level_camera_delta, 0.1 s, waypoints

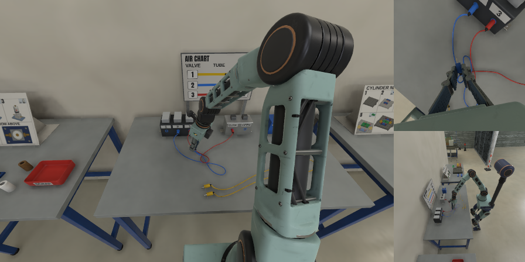R -15 587 514, -22 97 14, 53 0 85, 14. Base. Head -2 43. Camera 686, 0 68 73, 100 0 0

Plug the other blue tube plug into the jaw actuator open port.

R571496520500527500486 B500500500 E500501
